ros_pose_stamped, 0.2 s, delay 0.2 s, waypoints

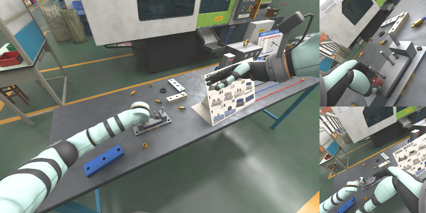R 428 -102 417, -18 86 -48, 92 -3 -40, 81, tips 13 -10 103, 18 89 104, 3 89 105. L 574 150 61, 3 0 -100, -94 -33 -3, 10, tips 12 -28 104, 18 -52 105, 3 -48 105. Base. Camera 125 8 612, 72 8 -69, 10 -99 -1
right_pose: {position: {x: 0.4278, y: -0.1020, z: 0.4169}, orientation: {x: -0.683, y: -0.523, z: -0.219, w: 0.459}}
right_gripper: {position: 0.0806}
right_thumb: {thumb_x: 0.0126, thumb_y: -0.0103, thumb_z: 0.1033}
right_index: {index_x: 0.0178, index_y: 0.0890, index_z: 0.1043}
right_middle: {middle_x: 0.0034, middle_y: 0.0895, middle_z: 0.1053}
left_pose: {position: {x: 0.5739, y: 0.1498, z: 0.0607}, orientation: {x: -0.816, y: 0.577, z: -0.012, w: 0.010}}
left_gripper: {position: 0.0100}
left_thumb: {thumb_x: 0.0117, thumb_y: -0.0276, thumb_z: 0.1037}
left_index: {index_x: 0.0179, index_y: -0.0520, index_z: 0.1046}
left_middle: {middle_x: 0.0033, middle_y: -0.0484, middle_z: 0.1048}
base: {forward: 0.0000, left: 0.0000, turn_left: 0.000}

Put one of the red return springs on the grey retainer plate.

right_pose: {position: {x: 0.4279, y: -0.1017, z: 0.4169}, orientation: {x: -0.684, y: -0.523, z: -0.220, w: 0.459}}
left_pose: {position: {x: 0.5737, y: 0.1518, z: 0.0607}, orientation: {x: -0.817, y: 0.577, z: -0.013, w: 0.010}}
left_gripper: {position: 0.0000}
left_thumb: {thumb_x: 0.0126, thumb_y: -0.0349, thumb_z: 0.1017}
left_index: {index_x: 0.0174, index_y: -0.0447, index_z: 0.1021}
left_middle: {middle_x: 0.0035, middle_y: -0.0466, middle_z: 0.1037}
base: {forward: -0.0003, left: 0.0005, turn_left: 0.000}
